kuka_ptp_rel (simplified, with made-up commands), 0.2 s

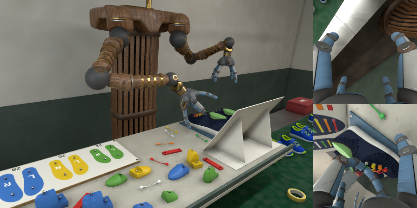R joints 49 70 -113 134 32 -48 -62, 525 63 113, 35 63 -69, -92 36 -14, 5, tips 0 -12 163, 118 0 176, 0 12 163, -118 0 176. L joints -56 -66 102 135 80 -115 97, 267 605 220, 0 0 -100, 0 -100 0, 195, tips 0 110 179, 110 0 179, 0 -110 179, -110 0 179. Torso joints 494. Base. Camera 1336 -947 557, -74 60 -31, 62 79 4

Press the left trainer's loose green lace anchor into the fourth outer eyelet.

R: PTP_REL {A1 0.03, A2 -0.12, A3 -0.21, A4 -0.25, A5 -0.15, A6 0.23, A7 -0.10}
R: GRIP(0.0)
R: SET_index({index_x 1.9, index_y 0.0, index_z -0.5})
R: SET_ring({ring_x -2.4, ring_y 0.0, ring_z -0.7})
